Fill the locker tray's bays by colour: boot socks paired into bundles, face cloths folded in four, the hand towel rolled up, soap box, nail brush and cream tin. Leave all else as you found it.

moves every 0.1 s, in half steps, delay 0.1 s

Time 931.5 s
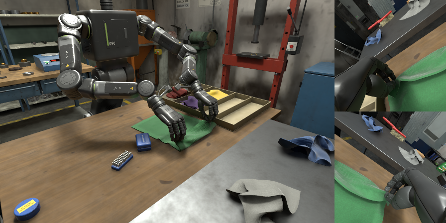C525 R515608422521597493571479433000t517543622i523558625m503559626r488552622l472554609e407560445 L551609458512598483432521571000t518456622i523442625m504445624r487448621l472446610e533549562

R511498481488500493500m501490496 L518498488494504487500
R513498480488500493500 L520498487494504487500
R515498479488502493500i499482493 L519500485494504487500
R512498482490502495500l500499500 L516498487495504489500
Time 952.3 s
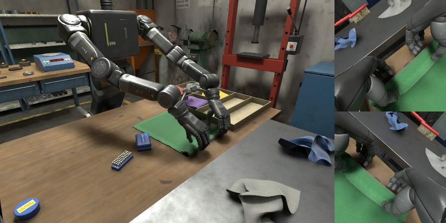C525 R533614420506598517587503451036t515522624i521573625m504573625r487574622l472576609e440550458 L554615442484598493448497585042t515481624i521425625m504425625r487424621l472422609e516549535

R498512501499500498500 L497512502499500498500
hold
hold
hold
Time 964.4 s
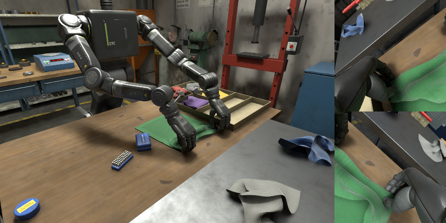C525 R521616418498599511579509440014t515533623i521561625m504563625r487561622l472563610e430560457 L559618452489599502437492577016t515468624i521437625m504437625r487438622l472437609e517553541

Rt501513496l500498500 Lt501484494m500505498
Rt501513495i500493498m500495499r500498500l500498500 Lt502480492i499510497m500506498
Li499508497m500506498r500502500l500502500
Rt502514494i500491497m500495498r500498500l500498500 Lt502488495i499509497
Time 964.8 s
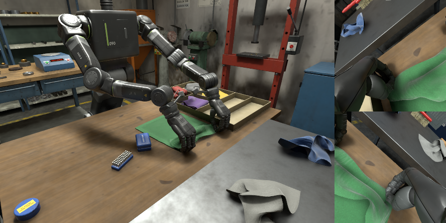C525 R521616418498599511579509440000t516546620i521556623m504559624r487558622l472560610e430560457 L559618452489599502437491577000t516452618i521445623m504443623r487443622l472440609e517553541

Rt502515493i499489496m500494498r500498500l500498500 Lt503488495i500511496m500504499r500502500l500503500
Rt502513494r500497500l500498500 Lr500502500
Rt502515493i499487496m501495499l500498500 Lt503487494i499513495m500504499r500503500l500503500
Ri500487495m501495498r500498500l500498500 Lt503487494m500504499
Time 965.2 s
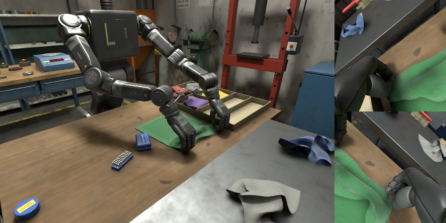C525 R521616418498599511579508440000t515548620i520556624m504556623r487555622l472557610e430560457 L559618452489599502437492577000t515450619i522445624m504445623r487445622l472443609e517553541

Rt503516492i500486495m501494498r500498499l500498500 Li499514495m500505499r500502500
Rt503517492i500485494r500498500l500498500 Lt504486493r500502500l500501500
Li500515494l500502500
Rm500493497r500498500l500498500 Lt500508505i500501501m500501502r500505500l500506500
Rt503518491 Li499502501m500501502r500505500
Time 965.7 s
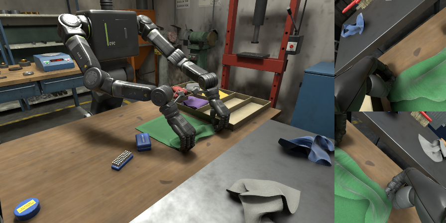C525 R521616418498599511579508440000t516548620i522555625m505556624r487553622l472555610e430560457 L559618452489599502437492577000t515450619i522446624m504447623r487448622l472446609e517553541

Ri497485494 Lt500506504i499503500m500502501
Lt500501502i499506499m500504500
Rm500493497r500499500l500499500 Lt500499501m500505500
Ri500483493 Lt500498501i499506499
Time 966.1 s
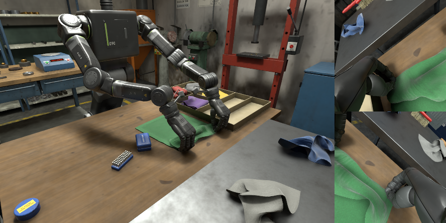C525 R521616418498599511579508440000t515549620i520556625m504555624r487551622l472553610e430560457 L559618452489599502437492577000t515456623i522447626m504449625r487453622l472451609e517553541

Lt500497500i500506498
Rt503518490r500499500 Lt501494498i499506498
Rl500499500 Lt502481492i498513495m501507497
Lt504471485i498518492m501510495
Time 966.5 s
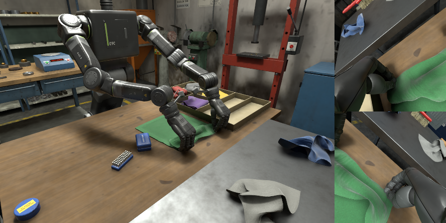C525 R521616418498599511579508440000t516550620i524554625m503554624r487551622l472552610e430560457 L559618452489599502437492577000t514456625i522448626m503451626r487453622l472451609e517553541

R498492501501500502500t503515492i496487494m501495498l500500499 L498494504501498502500t504475487i499516493m501508495r500499500l500499500
R498480501t502502499i497494497m501500500r500503500l500504500 L498484504t503489494i500508496m501500498r500495500l500495500
R497472502502500503500t501486504i498504500m500506502r500507500l500508500 L497474502502500503500t503503500i501501499m501496500r500493500l500492500
R497472502502500503500t500482506i499507501m500508502r501507500l500510500 L496472501t501514501i500492500m501490500r500489500l499486501
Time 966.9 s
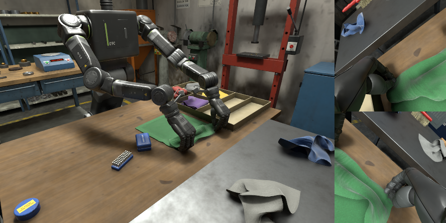C525 R521615418497599512579510440000t515552619i523553625m504552623r487550622l472553609e430559457 L559617452489599503436491577000t514452623i522448626m503451625r487452622l472450609e518553541

R496476501502500503500t500482505m500508502r500508500l500506500 L497474499504500502500t501508502i500497500m500495500r500495500l500495500
R496482501503500505500t500484503i499509501m500510501r500508500l500509500 L497480499505500504500t501511502i500491501m501491500r500492500l500494499
R496486501503500505500t500493500i499504500m500504500l500505500 L496484501505500504500t500504501i499498500m501497500r500497500l501499499
R497488502505500504500t500491500i500508500m500508500r500509500l501508500 L494488502505500504500t500508500i500493499m501492500r500492500l500493500
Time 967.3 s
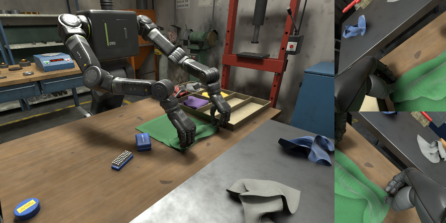C525 R520611418494599514579513440013t515533624i521561626m504561625r487560622l472563609e431558456 L559612452486599505437487576006t515463625i521442626m503443625r487442622l472440609e519551540

R497490502506500506500t500498500i500502500m500502500r500504500l500503500 L496490501505500504500t500503500i500499499m500497500r500498500l500497500
R498490501504500507500t500493500i500507500m500507500r500507500l500507500 L496490501505500504500t500507500i500493500m500493500r500493500l500493500
R498492501t500497500i500503500m500503500r500503500l500503500 L497494502505500504500t500502500i500498500m500498500r500498500l500498500
R497498502t500494500i500507500m500506500r500506500l500506500 L498498501t500507500i500493500m500493500r500493500l500493500
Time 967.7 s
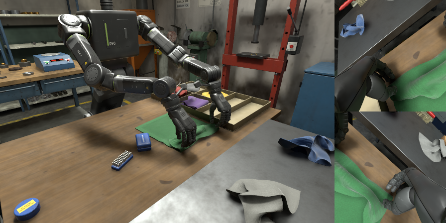C525 R520609418490598517578518440025t515527624i521567626m504567625r487568622l472570609e433555455 L558610452483598509437482576018t515469625i521437625m504437625r487436622l472434609e518548538

R497502502t501498500i500502500m500501500r500502500l500501500 L498500501t500503500i500498500m500498500r500498500l500498500
R498504501 L498502501t500505500i500495500m500495500r500495500l500495500
Rr500499500
hold
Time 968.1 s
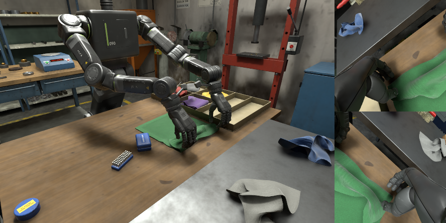C525 R520609418490598517578519440035t515522624i521572626m504572625r487572622l472574609e433555455 L558611452482598510438481576028t515474625i521432626m504432625r487431622l473429609e518547536

hold
hold
R497512502 L498512504
R498524501 L497524502
